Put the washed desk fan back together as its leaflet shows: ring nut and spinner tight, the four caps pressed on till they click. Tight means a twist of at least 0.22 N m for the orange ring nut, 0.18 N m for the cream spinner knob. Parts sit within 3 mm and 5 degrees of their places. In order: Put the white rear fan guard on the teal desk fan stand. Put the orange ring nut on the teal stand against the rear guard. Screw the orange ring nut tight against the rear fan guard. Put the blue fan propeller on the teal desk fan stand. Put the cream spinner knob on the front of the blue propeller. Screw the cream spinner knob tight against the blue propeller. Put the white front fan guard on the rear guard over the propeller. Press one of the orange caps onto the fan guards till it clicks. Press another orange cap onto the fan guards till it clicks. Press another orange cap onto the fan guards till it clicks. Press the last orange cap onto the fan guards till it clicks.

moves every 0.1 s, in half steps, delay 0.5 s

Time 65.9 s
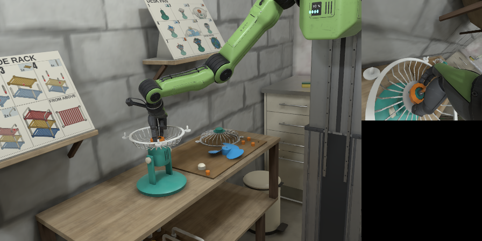C516 R466604549499600494513506599060t516510625i524585626m506585625r490542556e530543558

R497502489528402485500r500500501
R500502492532402489500
R504502493531408493500
R504502496520442496500
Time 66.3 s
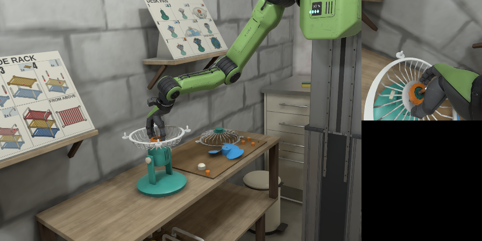C516 R466604550505600497436505577068t515505624i524589626m507588625r490540565e540548574

hold
R500500497501498499500
R500500497500500500500
hold
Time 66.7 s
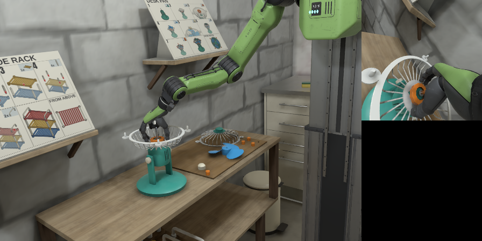C516 R466604549507597523401504517068t515505624i524589626m507588625r490540566e543548581

hold
R500502500t500504500i500497500m500496500
R500506500499504499500t500512500i500490500m500488500
R500504500493518499500i500490500m500488500
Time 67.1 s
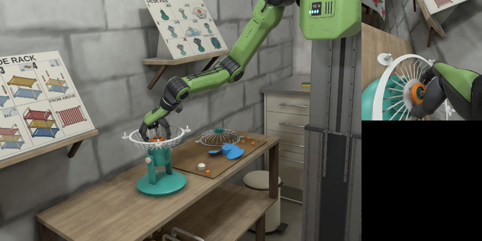C516 R466604549504595530400504500068t515505624i524589626m507588625r490540566e545548583

R499502501487536502500t499510500i500490500m500495500
R500500506479562505500t500498500i500495500m500500499
R502500507472584510500t501504499i499498499m500496499
R502500507469594512500t502511499i499495499m500492499r500500497
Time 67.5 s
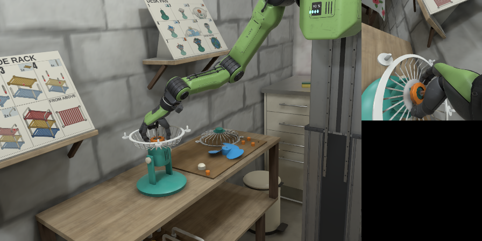C516 R466605549504595530400504500065t516507624i524587626m506586625r490540566e545548583

R503498508472596515500t502517497i499492498m499490498
R505498507481596512500t502516498r500500497
R504498504487596505500t502517498i499490499m500489498r500500497
R501498501496596496500t500517497r500500497
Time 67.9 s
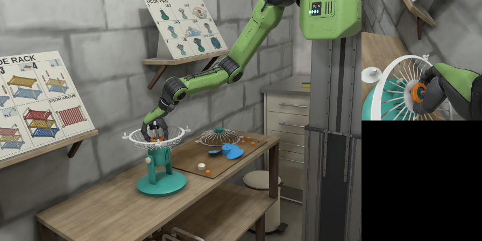C516 R466605549509598515406504533052t514513625i525579626m507581625r490540566e544548580

R500498500503594491500r500500497
R503498497506594497500t500518497m500491499r500501497
R504498496509594508500
R505500494512594519500
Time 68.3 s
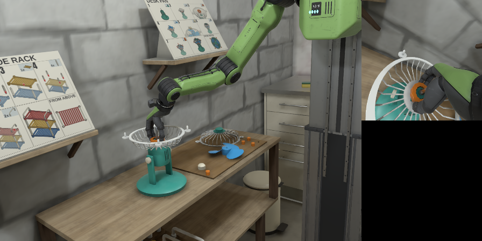C516 R466605549503600494441506581049t516515624i524579625m506579625r490540563e541548575

R507500493515588525500r500501498
R505498494512556517500
hold
Rr500501499
